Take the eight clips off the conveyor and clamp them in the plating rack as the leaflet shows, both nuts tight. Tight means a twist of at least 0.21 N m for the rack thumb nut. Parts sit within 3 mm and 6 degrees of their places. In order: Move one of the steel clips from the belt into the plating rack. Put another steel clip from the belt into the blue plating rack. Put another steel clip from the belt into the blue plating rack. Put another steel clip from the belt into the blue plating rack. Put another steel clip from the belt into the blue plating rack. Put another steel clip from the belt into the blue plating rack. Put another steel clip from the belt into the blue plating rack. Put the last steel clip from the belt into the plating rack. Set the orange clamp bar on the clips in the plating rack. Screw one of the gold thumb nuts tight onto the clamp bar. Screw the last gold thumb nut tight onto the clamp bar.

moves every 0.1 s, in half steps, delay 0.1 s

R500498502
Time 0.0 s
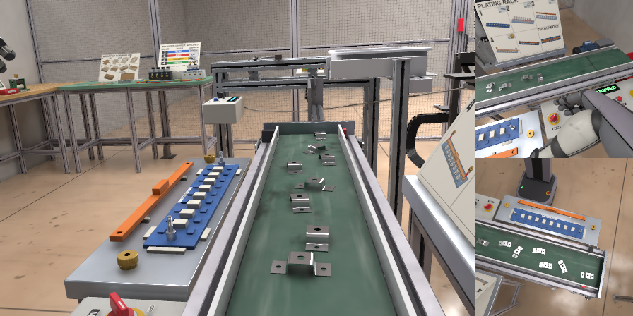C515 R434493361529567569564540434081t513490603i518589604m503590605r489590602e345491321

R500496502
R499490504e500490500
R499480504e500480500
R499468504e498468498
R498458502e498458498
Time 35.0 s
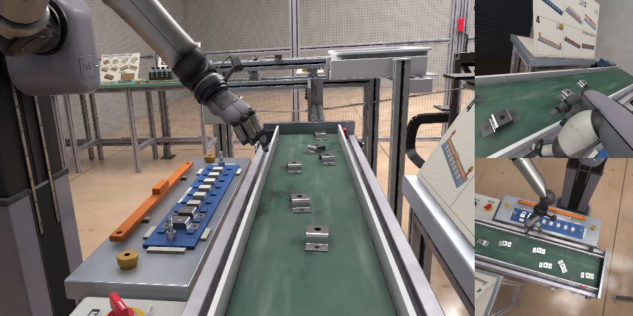C515 R508542434543589516536500407027t513512604i512566605m505537562r492534555e438457406

R554494530500542500500
R554500530500542500500
R550504529500540500500
R543512525500530500500
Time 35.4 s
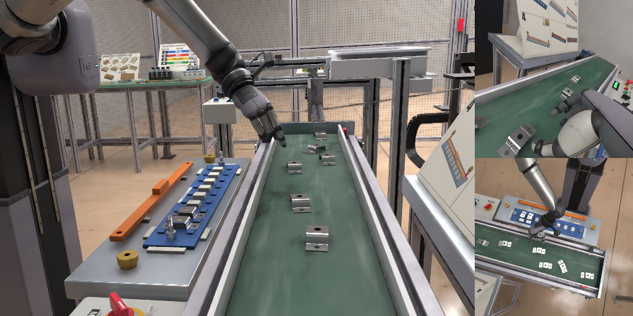C515 R518541439545589505510500401027t513512604i512566605m505537562r492534555e449459418

R531518520500520500500
R518516512
hold
hold
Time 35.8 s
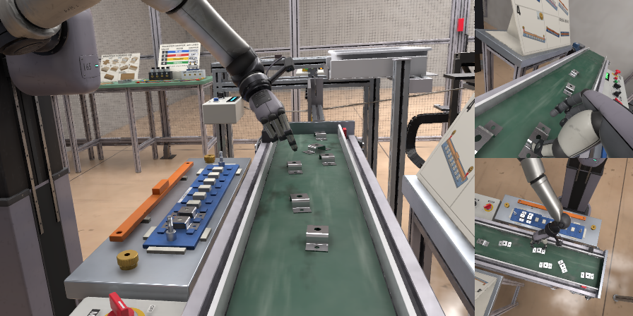C515 R524544442545589499498500400027t513512604i512566605m505537562r492534555e456464427

hold
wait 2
R496498501
hold
hold
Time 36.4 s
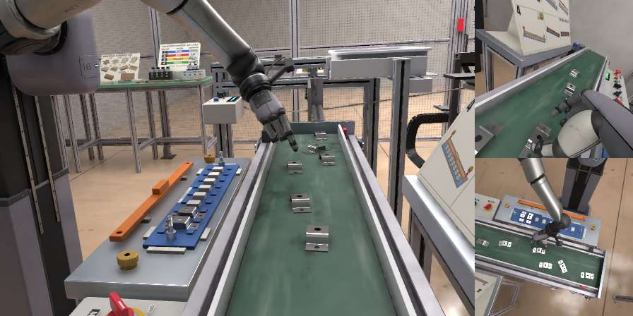C515 R524544442545589499498500400027t513512604i512566605m505537562r492534555e456464427

hold
R498510501500502500500t500501500i501499500
R499526502t500506500i501495500r500500499
R499540502498502501500t500501500i500499500r500499500
R499546502t500505500i500495500r500500499
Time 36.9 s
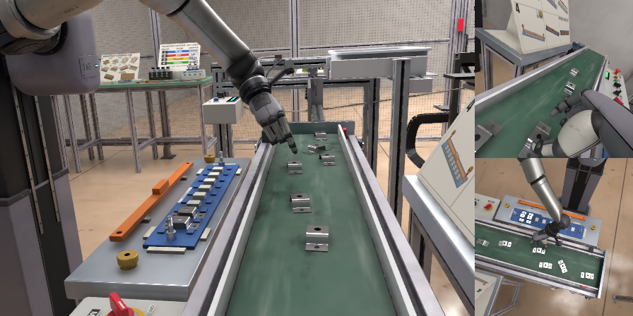C515 R523546442545589499497500400025t513513604i513565605m505537562r492534555e457465427

R499540502t500499500i500501500r500500501
R498528501i500501500
hold
R499504502
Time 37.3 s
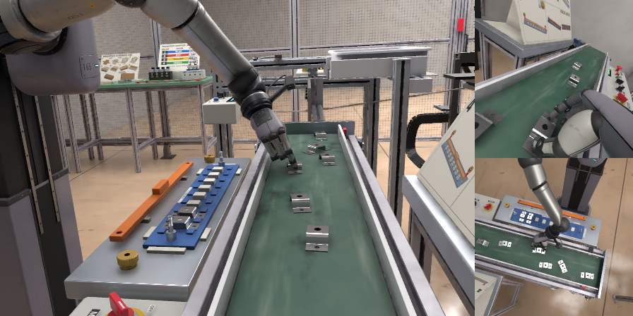C515 R523554442545589498497499400022t513515604i513564605m505537562r492534556e459470429

R499500502
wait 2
Rt500505500i500495500
hold
Ri500495500
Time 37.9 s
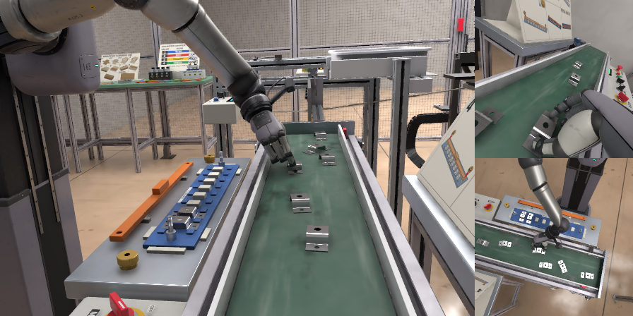C515 R523554442545589498497500400023t513515604i513564605m505537562r492534556e459470429

Rt500504500i500496500
Ri500497499r500500499
Rt500507498i501493498m500500498r500500498
R499488502t500506499i501495499m500500497r500500497
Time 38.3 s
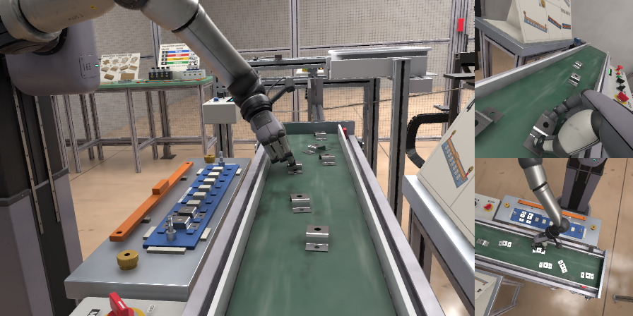C515 R523554442545589498497500400017t513519605i513559605m505537562r492534555e459470429

R499470502t500508498i501493499
R496450501499492498500t500505499i500495499m500500497r500500498
R489440497499480498500r500500498
R477446494500468500500m500500497r500500498
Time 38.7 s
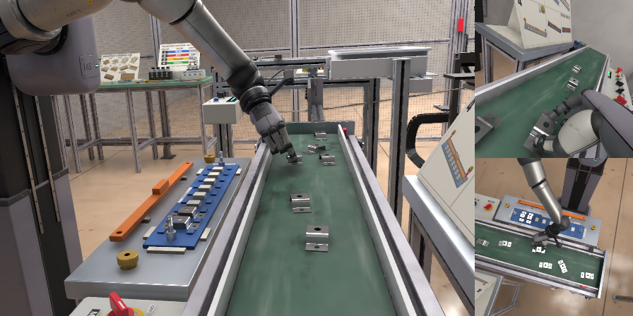C515 R523549442545589499500499400015t513520604i513558605m506537558r492534553e458467428

R464458490500460500500r500500498
R453474488500458500500t501507499i501494499m500500498r500501498e446466434
R445488489500458500500t501508499i501493499m500500498
R442498487500458500500t500510498i501491498m500500498r500501498
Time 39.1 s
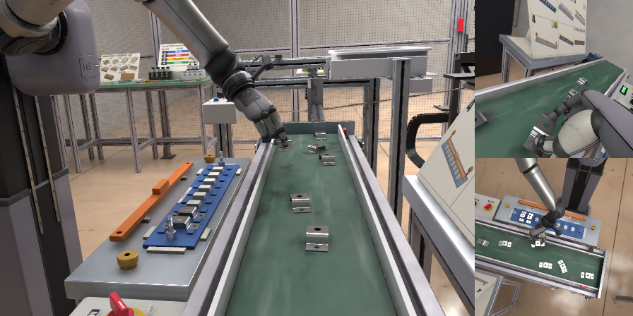C515 R517542440544589510524499403015t513519604i513558605m506537556r492534550e450459419

R442504487500458500500t500510498i501490498r500501498
R442508487500458500500t501512497i502488497m500501498
R443510489501458502500r500501498
R445514489501458502500
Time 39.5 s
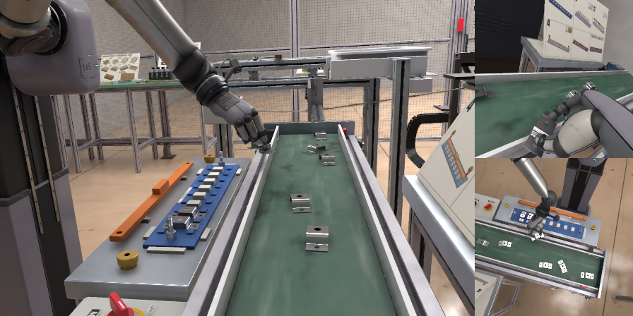C515 R506543437540589521549499413015t513520604i513558605m506538553r492536548e439457408

R445516489500458500500i501488497
R445518489500458500500
R447518488500458500500
R447518490500458500500
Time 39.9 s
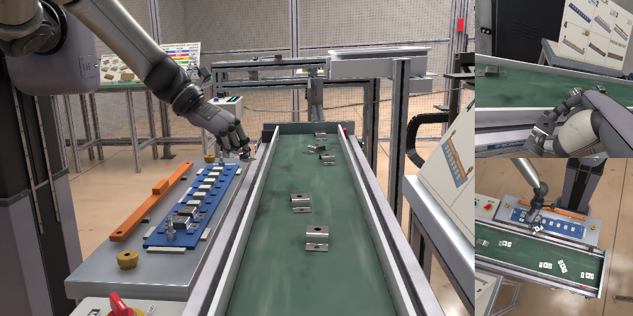C515 R496546435533589531570499428015t513520604i513558605m506538553r492536547e428459398

R447518490500458500500t501510498i501489498e422526460
R447520490500458500500t501512497i501488497
R447520490500458500500t501510498i501490498
R449520489500458500500t500506499i501494499
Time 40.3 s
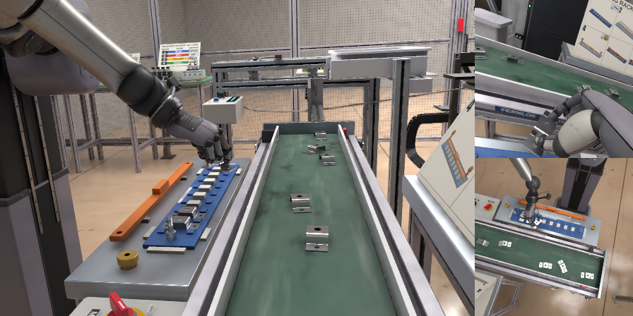C515 R486550433523589539586499449015t513520604i512558605m506538553r492536547e414463391

R452524491501458502500i502493498
R456532492501458502500t501508498i502491498
R465542493501462502500t501509498
R474546495500470500500t501512497i501489497
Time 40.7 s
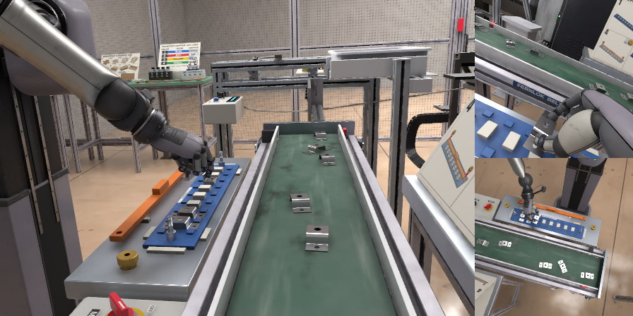C515 R477555432512589544596500474016t513520604i513558605m506538553r492536547e404465388

R485546498t500508498i500493498
R494536500500494500500t500506499i500494499
R498520501t501505499i501495499m500500501r500500501
Rm500499502
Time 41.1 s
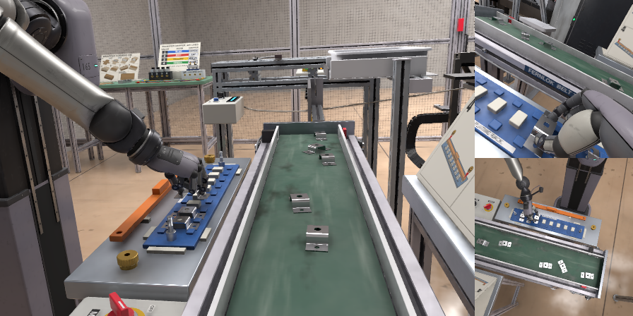C515 R475563431508589545599500484016t513520604i512558605m506538553r492536547e402472387

Rr500499502
Rt500505499
hold
hold
hold
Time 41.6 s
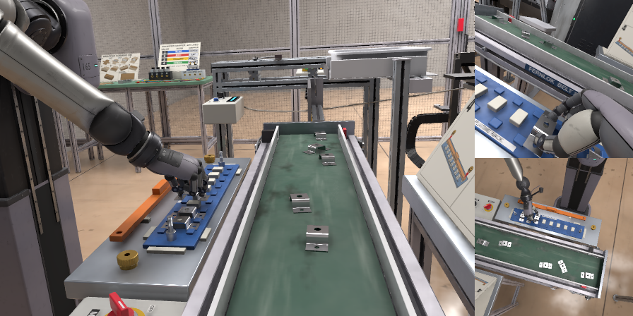C515 R475563431508589545599500484015t513520604i513558605m506537555r492535549e402473386

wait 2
R504506501
R504514501
R504518501
R502514499
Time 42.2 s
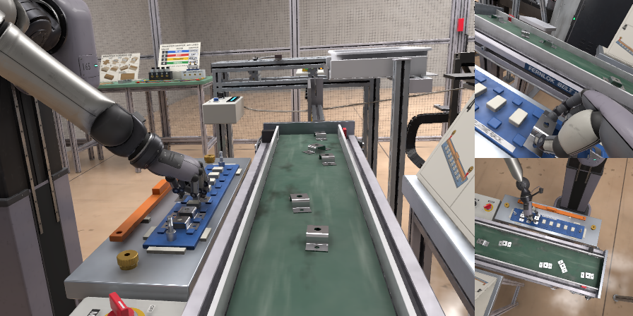C515 R475564431508589545599500484015t513520604i513558605m506537555r492535549e403474386

R500510500
R501508502
R501508502
R501506502
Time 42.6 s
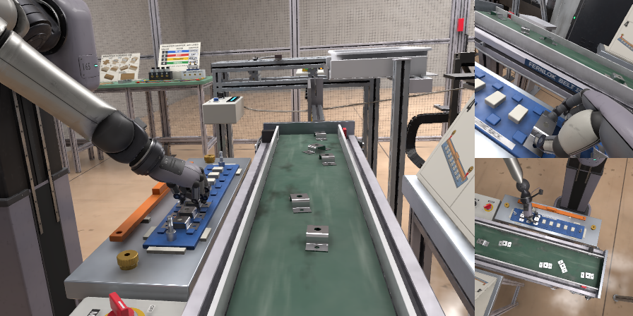C515 R475567430508589545599500484016t513519604i513558605m506537555r492535549e403477386

R501504502
hold
hold
hold
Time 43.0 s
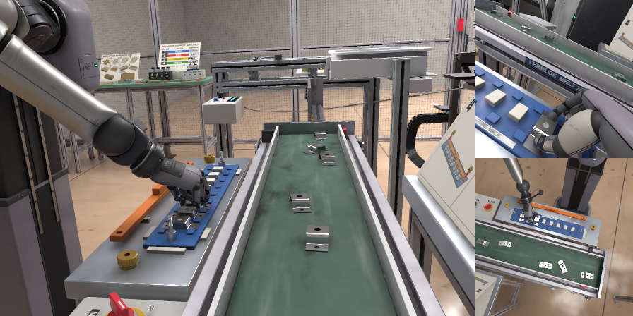C515 R475567431508589545599500484016t513519604i513558605m506537555r492535549e403478386

Rt500503500i500498500
Rt500501500i500500501
Rt500498500i500502500
Rt500497500i500503500
Rt500496500i500504500
Rt500494500i500507500m500500502r500499502
Rt499493500i500508500m500500505r500499504
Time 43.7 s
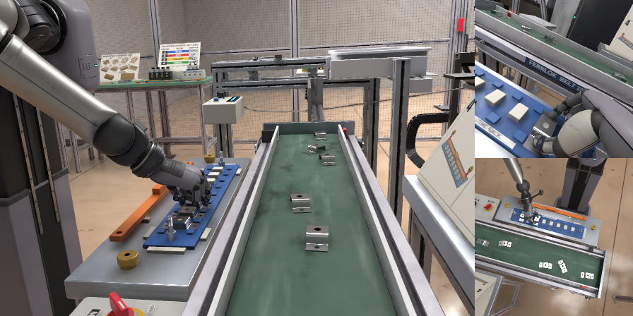C515 R475567431508589545599500484020t514516604i513561605m506537555r492535549e403478386

Rt499494500i500507500m500500505r500499505
Rt499495500i500505500m500500505
Ri500501500r500500503
Rt499497500i500499500m500500502
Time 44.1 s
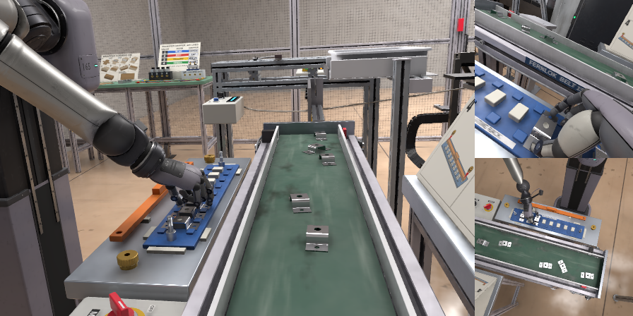C515 R475567431508589545599500484029t513511604i513569606m506537561r492534554e403478386

hold
R499492502t498499500
R499482502t499503500i499498500
R502462501500504500500t500509499i500493499m500500499r500500499
R508444498500514500500t501512499i500491499m500500497r500500497
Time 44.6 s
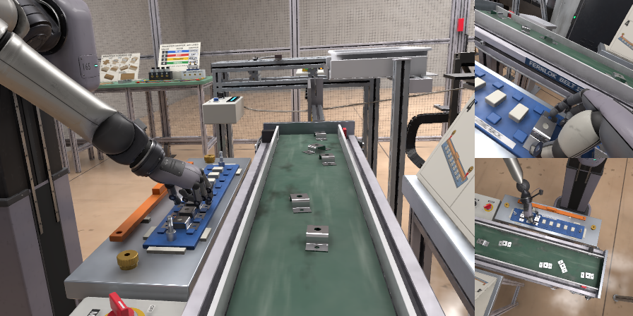C515 R475566431508589545599500484030t512509604i513567606m506537562r492534555e403476386

R516438489500526500500t501500500i500501500m500500501r500500501
R526442480500536500500t500496501r500500501
R534454472500542500500e504470507
R543462467500544500500
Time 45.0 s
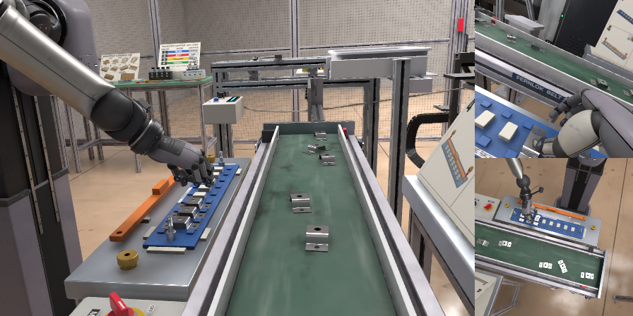C515 R478556429514589544596500470023t513515604i513564605m506537562r492534555e402468387

R546468464500544500500t500499500
R548470465500544500500
R548472465500544500500
R548472465500546500500
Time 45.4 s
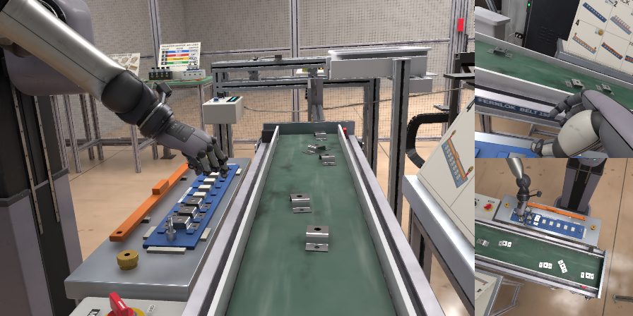C515 R486550422525589538584500445027t513512605i513566605m506537563r492534555e406464389

R548472465499546498500
R548472465499544498500
R548474465500544500500
R548476464500544500500
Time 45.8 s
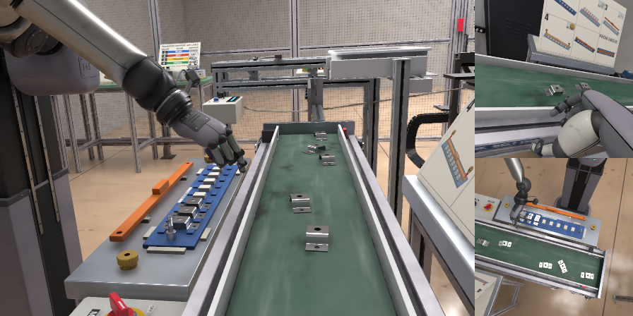C515 R495545415535589530565500424027t513512605i513566605m506537563r492534555e413460392

R550480463500546500500
R552482462499546498500e554492528
R552488462499544498500e556498530
R552492462498544501500e559502533
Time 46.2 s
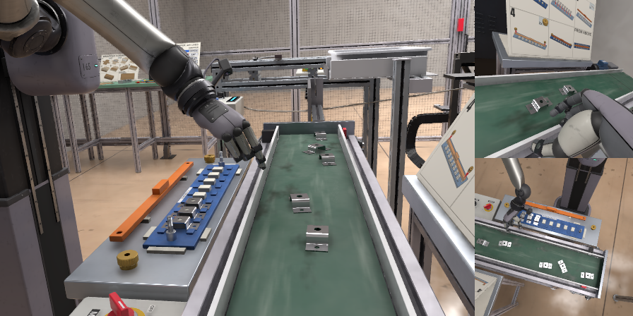C515 R505542407542589519541500409027t513512605i513566605m506537563r492534555e423456397

R552496462498544501500
R552500464500544500500
R548508470499538498500
R538516475499528498500
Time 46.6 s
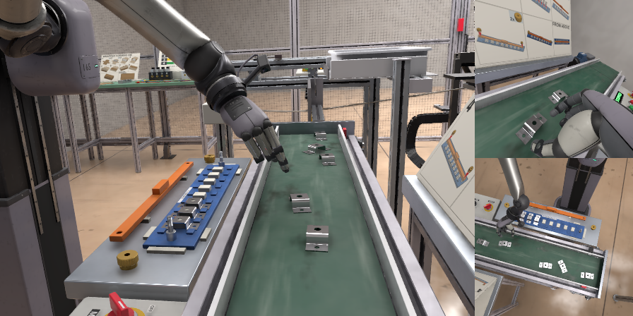C515 R514541400546589507515500401027t513512605i513566605m506537563r492534555e434457403

R524518483499516498500
R510510491500508500500
R502502499
hold
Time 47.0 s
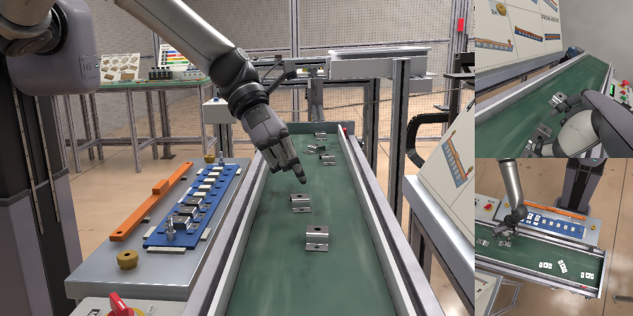C515 R520544396547588501501500400027t513512605i513566605m506537563r492534555e440461407

R499498502
hold
R499506502t500504500i500497500
R497518503t501508499i501492499m500500498r500500499
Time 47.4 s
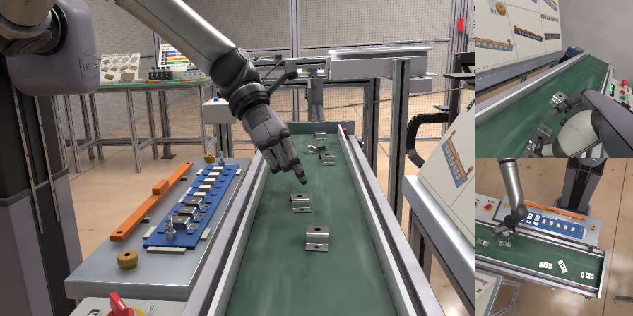C515 R520544396547589501501500400027t513512605i513566605m506537563r492534555e440461407

R497532503498502501500t500503500i500497500m500500499r500500501
R497542505t500499500i500501500m499500500
R497542505m500500501r500500501
R499534504499502498500m500500501
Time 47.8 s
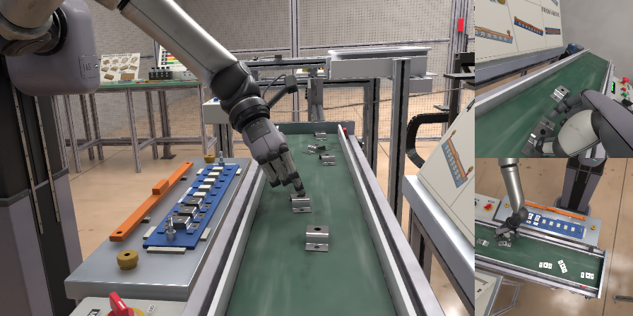C515 R520551396546589500500500400022t513516604i513563605m505537562r492534556e443464408

R499520502
hold
hold
hold
hold
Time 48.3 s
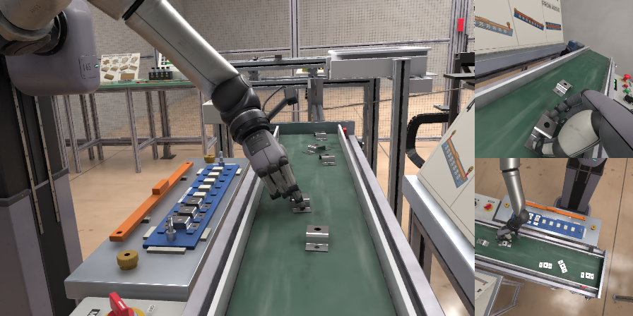C515 R520554396547588499499500400024t513514605i513564605m505537562r492534556e444466409

Rt500505500i500496500
Ri500495500
Rt500505500
Rt499505500i500495500
Rt499504499m500500499r500500499
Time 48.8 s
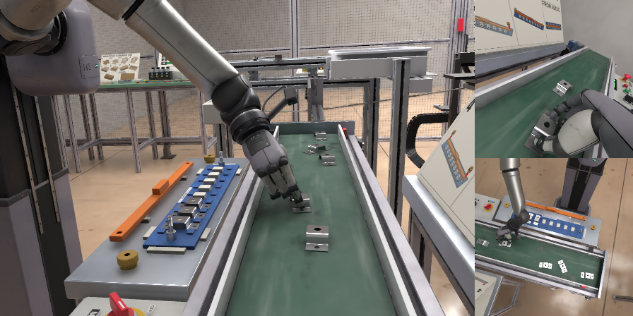C515 R520554396547588499499500400017t513519605i513560605m505537562r492534556e444466409

Rt500507499i501494499m500500497r500500497
R498496501t500505499i501495499
R498478501t500506499i501494499m500500497
R497456503500496500500i500494499m500500497r500500498
R491438511500482500500r500500498
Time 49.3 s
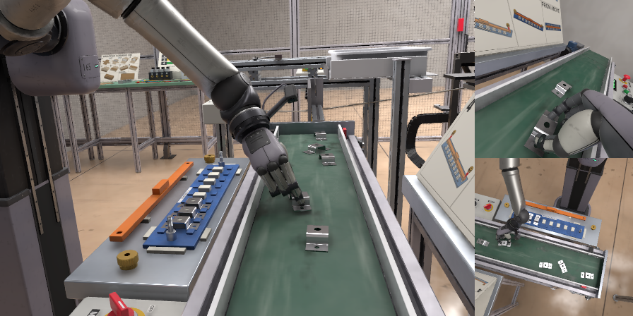C515 R520553396547588500499500400015t513520604i513559605m505537559r492534553e444466408

R481436520500468500500m500500497r500500498
R466452533500460500500
R455470546500456500500r500501498
R449488554500454500500
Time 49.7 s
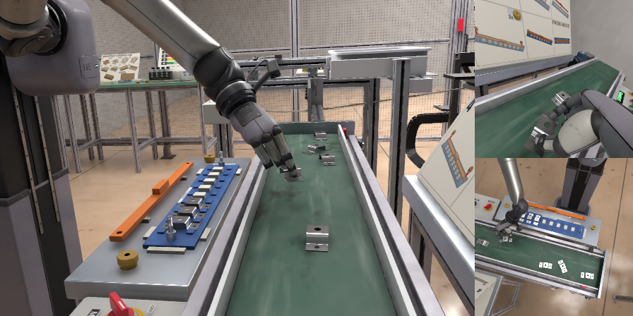C515 R515543400546588508519500402015t513520605i512559605m505537556r492534551e436458404

R448496558500454500500t501507498i501493498e442496464
R448502558500454500500t501509498i501492498m500501499r500501499e445504466
R447506557500456500500t501506499i501494499e448508469
R447510557500456500500e451512472
